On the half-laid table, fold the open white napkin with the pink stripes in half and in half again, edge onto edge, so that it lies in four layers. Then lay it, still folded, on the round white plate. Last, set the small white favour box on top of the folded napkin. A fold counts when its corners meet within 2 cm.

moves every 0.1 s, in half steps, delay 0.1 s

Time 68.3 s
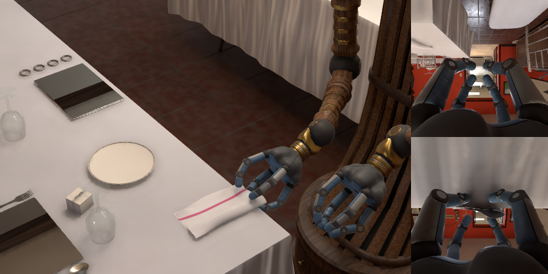C538 R529825608425534444523434429065t500458678i543500679m500543679r458500678e617804746 L572795547431550448571561465030t500525679i525500678m500475679r475500678e687696536

hold
R500494503t500502500i498500500m500497499r502500500
R500492503t500504500i496500500m500494499r504500500
R502490504m500495500
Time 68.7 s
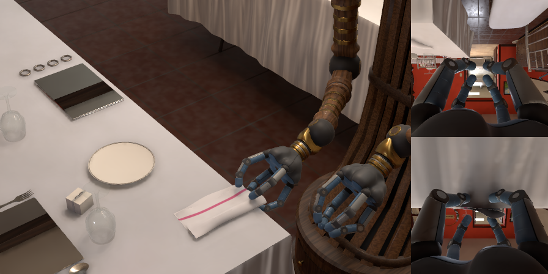C538 R529824608425534444523434429064t500458678i542500679m500542679r458500678e617804746 L572795547431550448571561465030t500525679i525500678m500475679r475500678e687696536

R503488503t500504500i496500500m500496500r504500500
R501488501t500504500i496500500m500496500r504500500
R500488503t500504500i496500500m500495500r504500500
R499486501t500504500i496500500r504500500
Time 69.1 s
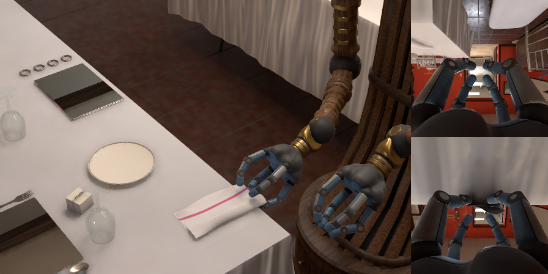C538 R529822608425534444523434429053t500464678i538500679m500537679r463500679e617804746 L572795548431550448571561465030t500525679i525500678m500475679r475500678e687696536

R497484500t500504500i496500500m500496500r504500500
R497486500t500504500i496500500m500495500r504500500
R496488499t500504500i496500500m500495500r504500500
R494492498t500504500i496500500m500495500r504500500
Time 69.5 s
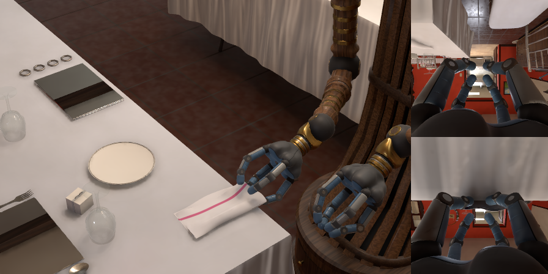C538 R528819608425534444523434429043t500469678i533500679m500531679r467500679e616804745 L572795547431550448571561465030t500525679i525500678m500475679r475500678e687696536

R494496498t500504500i495500500m500495500r504500500
R496498499t500504500i496500500m500495500r504500500
Rt500504500i496500500m500495500r505500500
Rt500504500i495500500m500495500r505500500
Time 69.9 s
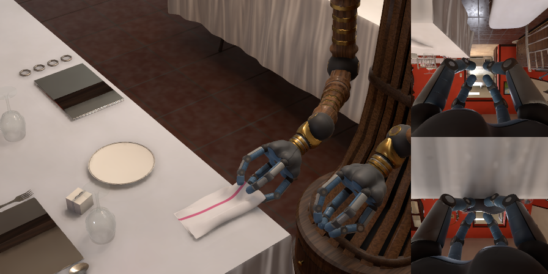C538 R528818607425534444523434429032t500474678i528500679m500526679r472500679e615804744 L572795548431550448571561465030t500525679i525500678m500475679r475500678e687696536

Rt500504500m500495500r505500500
Rt500504500i496500500m500495500r505500500
Rt500504500i495500500m500494500r505500500
Rt500504500i495500500m500494500r505500500
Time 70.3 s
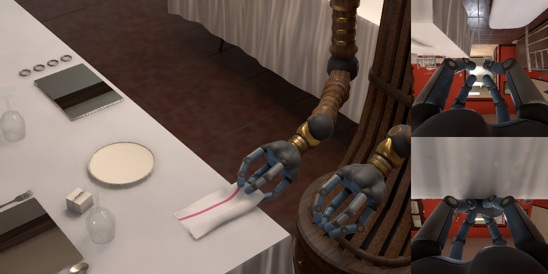C538 R527818607425534444523434429022t500479679i523500679m500520679r478500679e615804744 L572795548431550448571561465030t500525679i525500678m500475679r475500678e687696536

Rt500504500i495500500m500494499r505500500
Rt500504500i495500500m500494499r505500500
Rt500504501i495500500m500494500r506500500
Rt500505500i494500500m500495500r506500500
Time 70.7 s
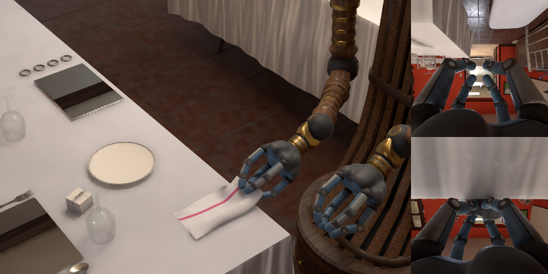C538 R527818607425534444523434429011t500483679i518500679m500513679r483500679e615804744 L572795547431550448571561465030t500525679i525500678m500475679r475500678e687696536

Rt500506499i493500499m501494499r507500499
Rt500508498i491500498m501491500r508500498
Rt500503498i496500498r509500498
Rm501490498r511499500
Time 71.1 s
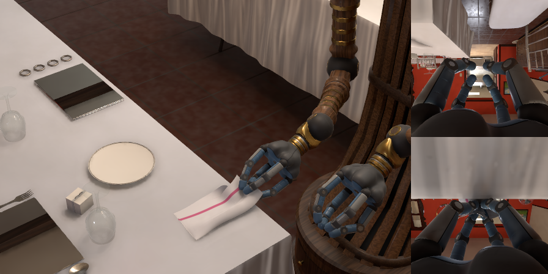C538 R527818607425534444523434429007t500485681i517500682m499511682r486501681e615804744 L572795547431550448571561465030t500525679i525500678m500475679r475500678e687696536

Ri496499497r512499499
Rt500506497i490499495m500490495r514500495
Rt500515492i478500488m500478487r523500483
Rt500523486i467501479m500466477r534500473
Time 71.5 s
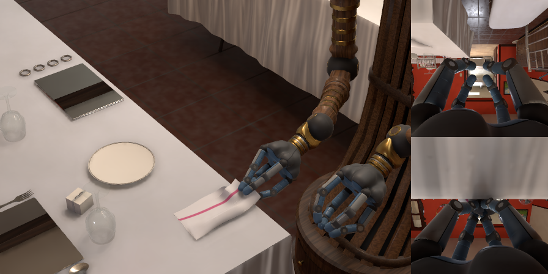C538 R527818607425534444523434429005t500484680i518499681m500509683r488500684e615804744 L572795547431550448571561465030t500525679i525500678m500475679r475500678e687696536

Rt500526484i463501475m500461472r539500468
Rt500524485r539499469
Rr538499471
hold
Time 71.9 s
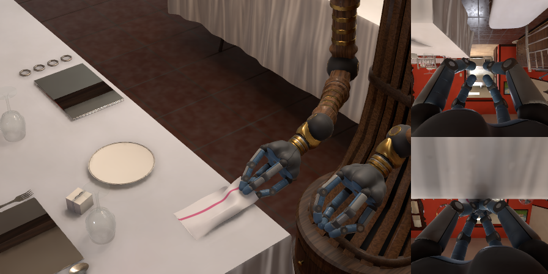C538 R527818607425534444523434429001t500488679i512497679m499508683r488501682e615804744 L572795547431550448571561465030t500525679i525500678m500475679r475500678e687696536

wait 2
R502476504503500497500
R506450505504500493500
R507430507505500491500
R509416508508500491500
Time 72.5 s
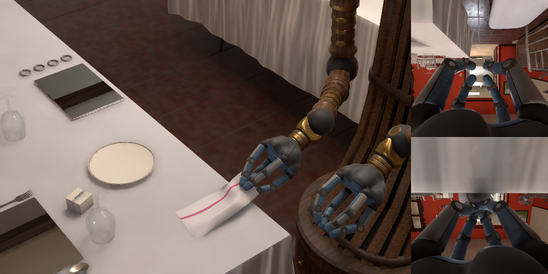C538 R528813607426537444521434428001t500488679i512496679m499508683r488501682e614804744 L572795547431550448571561465030t500525679i525500678m500475679r475500678e687696536

R509408508509500487500
R509406508510500485500
R509402508510500485500
R509400508512500484500
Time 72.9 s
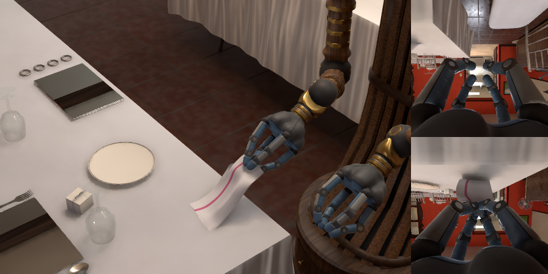C538 R530794609430547447516438424001t500488679i512496679m499508683r488501682e606805737 L572795548431550448571561465030t500525679i525500678m500475679r475500678e687696536

R509400508512500484500
R510404509512500484500
R516422515512502487500
R525444520511502488500
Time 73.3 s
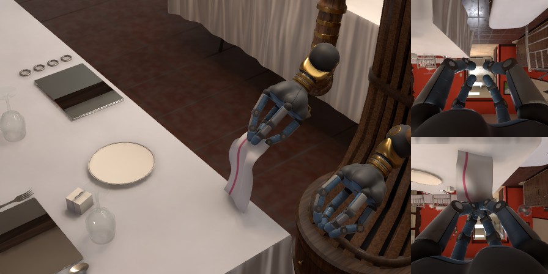C538 R532774610436559451509443419001t500488679i512497679m499508683r488501682e588802722 L572795547431550448571561465030t500525679i525500678m500475679r475500678e687696536

R533476526508500491500
R534504528505500494500
R525528523
R513544512500502500500
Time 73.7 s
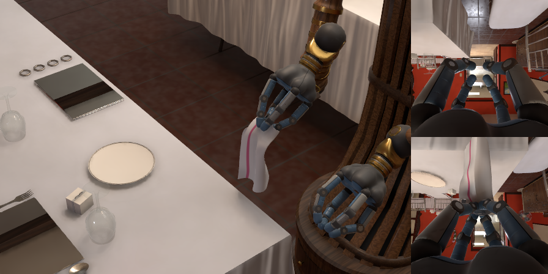C538 R539768615440566455506447415001t500488679i512497679m499508683r488501682e583800717 L572795547431550448571561465030t500525679i525500678m500475679r475500678e687696536

R503552505499502501500 L499498501
R496552499497500503500
R479540487496500504500
R460528475495500506500
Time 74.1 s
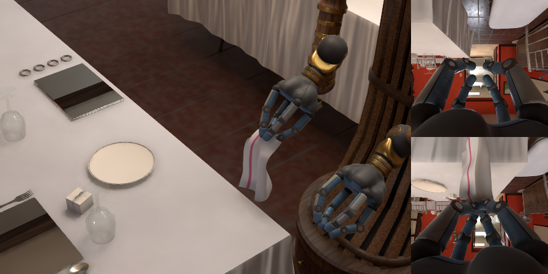C538 R540779616439565455506447416001t500488679i512497679m499508683r488501682e592803725 L572795547431550448571561465030t500525679i525500678m500475679r475500678e687696536

R448518465495500506500
R441514458495500506500
R438512458493500507500
R440514460495498506500
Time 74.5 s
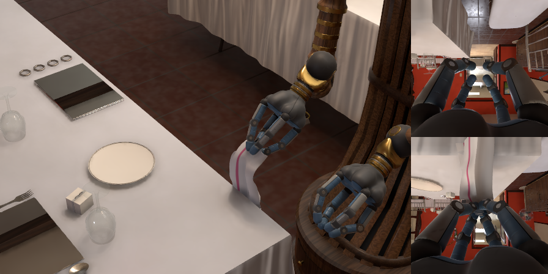C538 R530784608436561453508444417001t500488679i512497679m499508683r488501682e590802724 L572795547431550448571561465030t500525679i525500678m500475679r475500678e687696536

R442522459
R443530462
R444536464
R448540465e465486485
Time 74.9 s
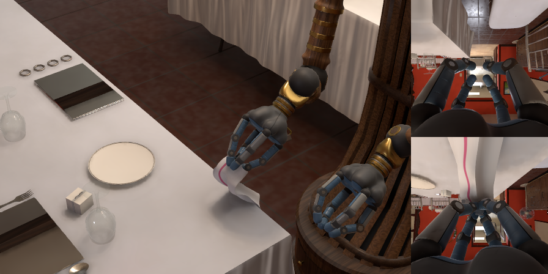C538 R516790598435559452509443418001t500488679i512497679m499508683r488501682e584800720 L572795547431550448571561465030t500525679i525500678m500475679r475500678e687696536

R454538467499500499500
R456536471500500497500
R463536475
R468532479503500497500
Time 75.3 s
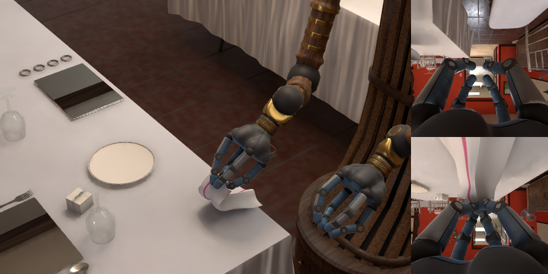C538 R506799591435559452509443418001t500488679i512496679m499508683r488501682e577798717 L572795547431550448571561465030t500525679i525500678m500475679r475500678e687696536

R475526483
R481520488500498497500
R490510496500498497500
hold
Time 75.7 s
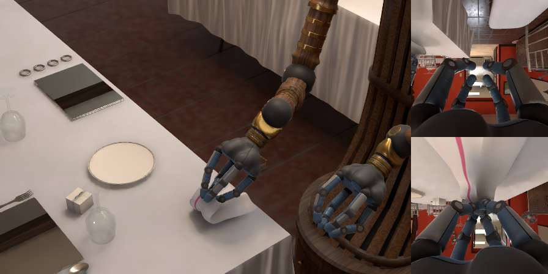C538 R500806586437561453508444417001t500488679i512497679m499508683r488501682e573796714 L572795547431550448571561465030t500525679i525500678m500475679r475500678e687696536

hold
hold
hold
R513482512
R528464522
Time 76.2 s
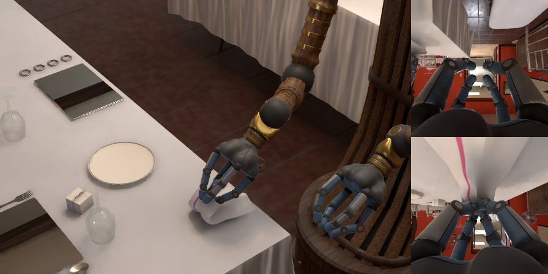C538 R500806586437562453508444417001t500488679i512497679m499508683r488501682e573796714 L572795547431550448571561465030t500525679i525500678m500475679r475500678e687696536

R542446532
R547434537
R550430540
R552432538
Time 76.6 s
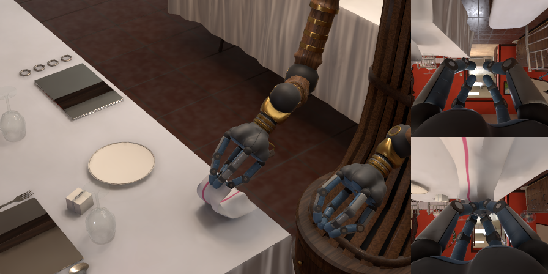C538 R508795592437562452508444417001t500488679i512497679m499508683r488501682e576798716 L572795547431550448571561465030t500525679i525500678m500475679r475500678e687696536

R552432538
R552432541501502499500
R552432541503502497500
R553434539503500497500
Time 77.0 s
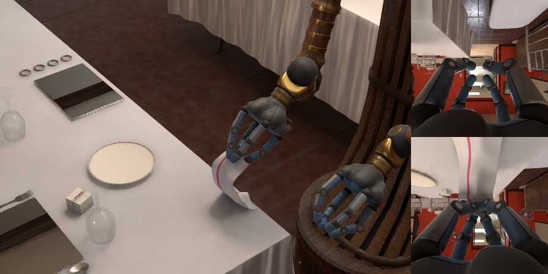C538 R519781601437562453507444417001t500488679i512497679m499508683r488501682e579798717 L572795547431550448571561465030t500525679i525500678m500475679r475500678e687696536

R553444539503500497500
R550456540504502496500
R549476538504502496500
R546494536503500497500
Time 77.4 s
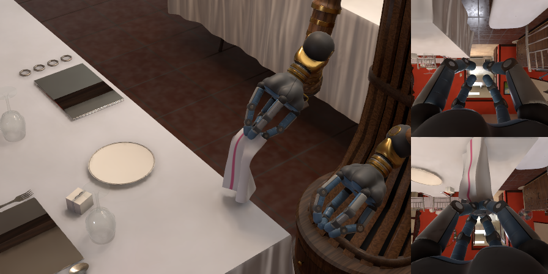C538 R531769609439564454506445416001t500488679i512497679m499509683r488501682e579798715 L572795547431550448571561465030t500525679i525500678m500475679r475500678e687696536

R539510532504500498500
R531522525
R518536513500500500500
R506548505497500503500
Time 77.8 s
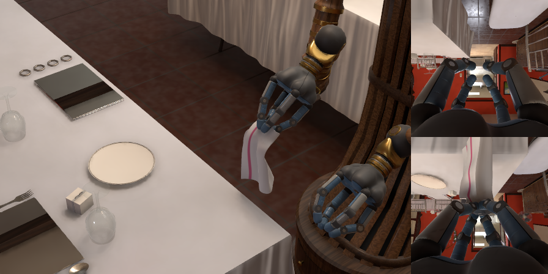C538 R539770616440566455505447415001t500488679i512497679m499509683r488501682e585800719 L572795547431550448571561465030t500525679i525500678m500475679r475500678e687696536

R493550499
R484544491496500504500
R468532479495500506500
R451524467493500507500
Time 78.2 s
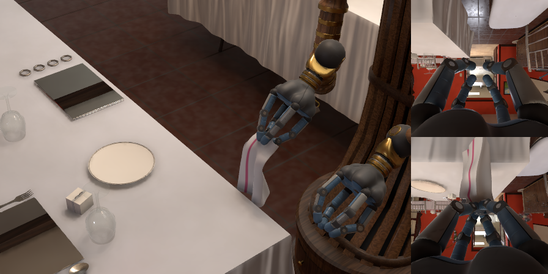C538 R538781615439564454507446416001t500488679i512497679m499509683r488501682e593803726 L572795547431550448571561465030t500525679i525500678m500475679r475500678e687696536

R444520461493500507500
R444520461493500507500
R445526462
R447532463
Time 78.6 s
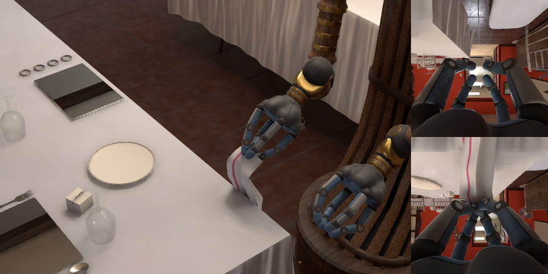C538 R527786606435559452509443418001t500488679i512496679m499509683r488501682e591802725 L572795547431550448571561465030t500525679i525500678m500475679r475500678e687696536

R448536465
R451540467
R456538471501500499500
R460536473
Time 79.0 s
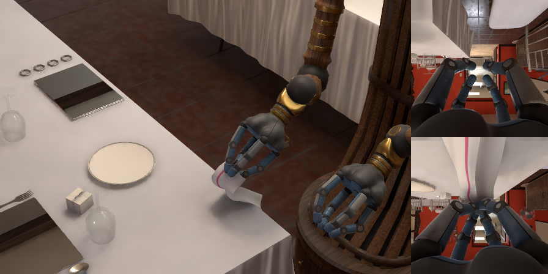C538 R515795598435558452509443418001t500488679i512496679m499509683r488501682e585801722 L572795547431550448571561465030t500525679i525500678m500475679r475500678e687696536

R465534477501498496500e467490486
R469530481501498496500
R475524486
R484518488500500497500
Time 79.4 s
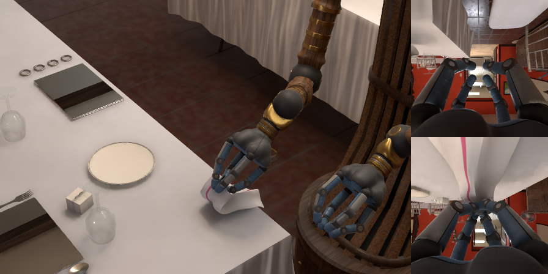C538 R507803592436561453508444417001t500488679i512496679m499509683r488501682e579799719 L572795547431550448571561465030t500525679i525500678m500475679r475500678e687696536

R491510495
hold
hold
hold
hold
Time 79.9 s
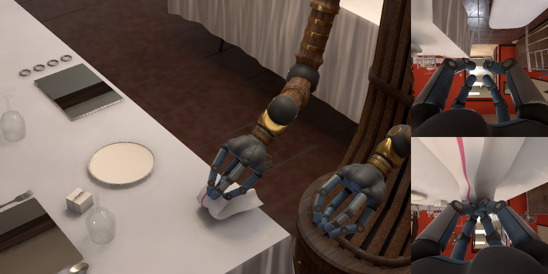C538 R505806590437561453507444417001t500488679i512496679m499509683r488501682e577798717 L572795547431550448571561465030t500525679i525500678m500475679r475500678e687696536

hold
R513494512498500506500
R530490521495500509500
R544492529489500512500
R549496533487500515500
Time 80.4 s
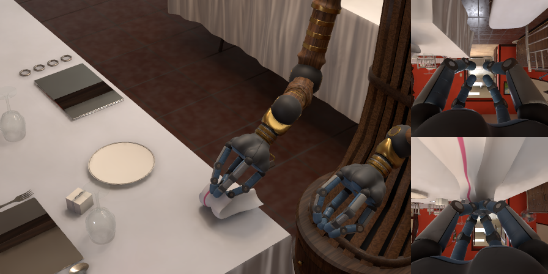C538 R508805592435559452509443418001t500488679i512496679m499509683r488501682e581800720 L572795547431550448571561465030t500525679i525500678m500475679r475500678e687696536

R551508532488500516500
R548520530488500516500
R543526527490500515500
R537528525491500513500
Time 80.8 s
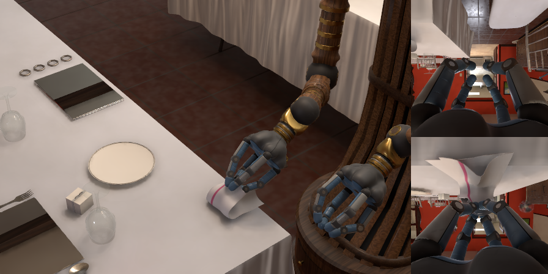C538 R518806598429546447516437424001t500488679i512496679m499509683r488501682e597804731 L572795547431550448571561465030t500525679i525500678m500475679r475500678e687696536

R531528522491500513500
R524526521494500510500
R515524519495500506500
R507520519496502504500
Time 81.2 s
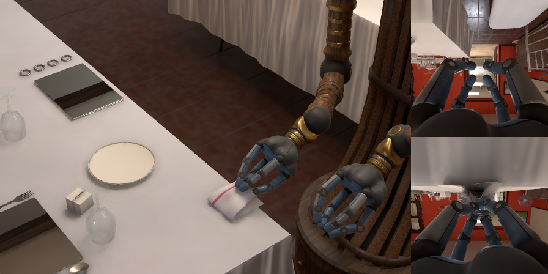C538 R525812603426537444522435428001t500488679i512496679m499508683r488501682e609804740 L572795547431550448571561465030t500525679i525500678m500475679r475500678e687696536

R500516518497502503500
R497512516499500501500
R495510514
R497508513
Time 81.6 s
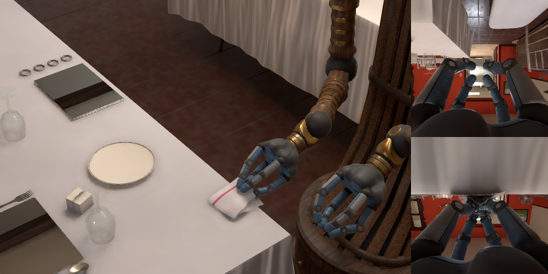C538 R525816606425534444523434429001t500488679i512496679m499508683r488501682e613804743 L572795547431550448571561465030t500525679i525500678m500475679r475500678e687696536

hold
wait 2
R500498503t500519487i472504479m501466476r535499474
R502496504t500508494i487504490m501483487r518499486
R503496505t500495499i504504498m501507497r494499498
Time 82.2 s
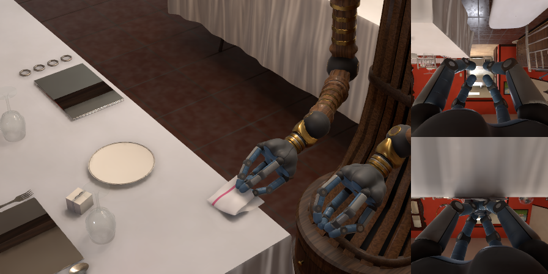C538 R525817607425534444523434429001t500488679i512496679m499509683r488501682e615804744 L572795547431550448571561465030t500525679i525500678m500475679r475500678e687696536

R503496505t500490501i510503501m501509496r490499497
R502496504t500488502i512503502m502516498r490498498
R500496503t500493501i510502502m501513498
Rt500498500i504501500m500506500r497500500
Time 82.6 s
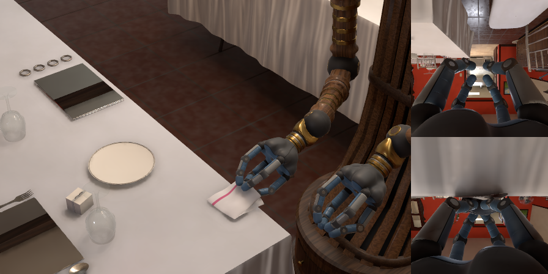C538 R525817608425534444523434429018t500479679i519500678m500517678r480500678e615804745 L572795547431550448571561465030t500525679i525500678m500475679r475500678e687696536

Ri500500501
Rt500501500i499500500m500501501
Rt500505498i493500497m500496498r506500497
Rt500508496i488500494m500491495r511500495
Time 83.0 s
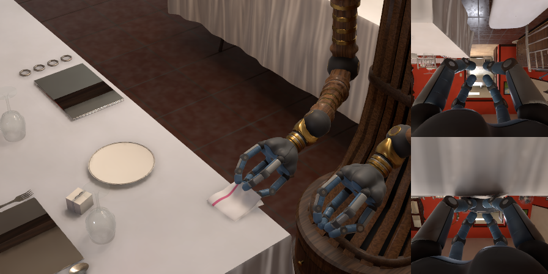C538 R525816608425534444523434429026t500478679i523500679m500524678r477500678e615804745 L572795547431550448571561465030t500525679i525500678m500475679r475500678e687696536

Rm500490495
Ri495500498m500495498r505500498
Rt500501500i500499500m500499500r501500500
Rt500499501i501500501m500502501r499500501
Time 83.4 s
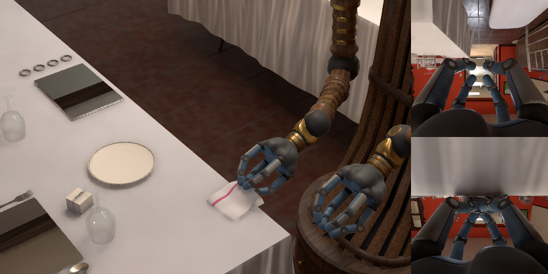C538 R525816608425534444523434429012t500484675i513500675m500516674r486500674e615804745 L572795547431550448571561465030t500525679i525500678m500475679r475500678e687696536

Ri502500501m500502501r498500501
Rt500498502i503500502m500504502r497500502
Ri504500502m500504502r496500502
R502498504t500498501i504500502m500504502r496500502
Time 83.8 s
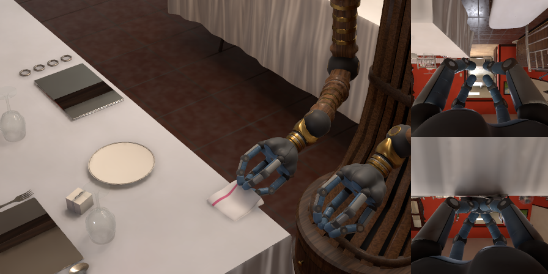C538 R525816608425534444523434429016t500483677i515500676m500518676r484500676e615804745 L572795547431550448571561465030t500525679i525500678m500475679r475500678e687696536

R509498508t500499501
R516500515i502500501m500502501r498500501
R524500518t500499501
R528502522i501500501m500501501r499500501
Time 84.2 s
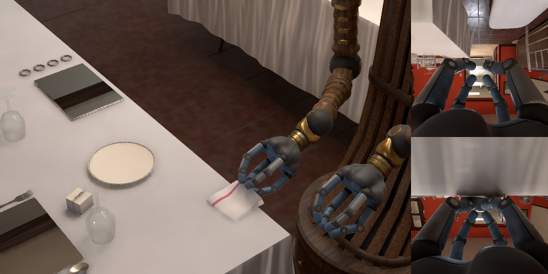C538 R528817610425534444523434429021t500481678i519500677m500521677r481500677e617804746 L572795547431550448571561465030t500525679i525500678m500475679r475500678e687696536

R531506525i501500501
R531508525
R528508522t500497501i503500501m500500501r498500501
R519506517t500497500
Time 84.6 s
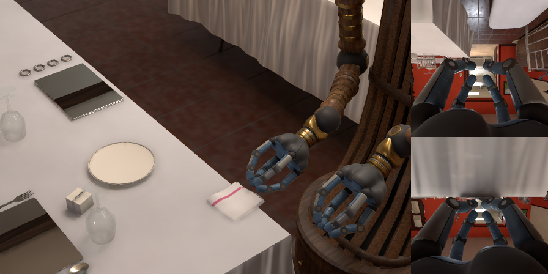C538 R535818615425534444523434429022t500481679i520500679m500522678r480500678e624803751 L572795547431550448571561465030t500525679i525500678m500475679r475500678e687696536

R509502508i502500500
hold
hold
R500500503t500498500i502500500m500501500r498500500
R500502503t500493500i507500500m500507500r492500500
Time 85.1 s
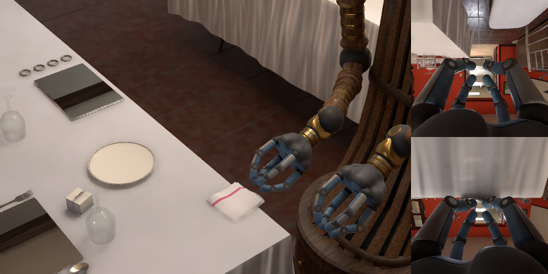C538 R536819616425534444523434429025t500478679i522500679m500523679r478500679e626802753 L572795547431550448571561465030t500525679i525500678m500475679r475500678e687696536

R500502500t500488500i513500500m500512500r487500500
R500502500t500484500i517500500m500517500r483500500
R500504500t500485500i516500500m500516500r484500500
R500504500
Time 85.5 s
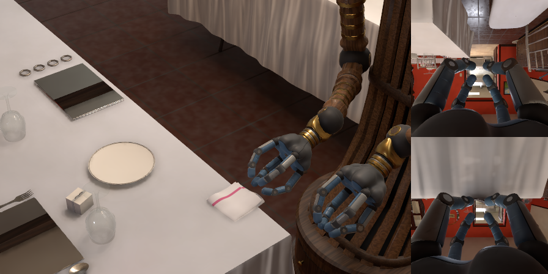C538 R536819616425534444523434429047t500466679i533500678m500533679r467500679e626802753 L572795547431550448571561465030t500525679i525500678m500475679r475500678e687696536

R500502500
R500502500
R500504500
R499504501
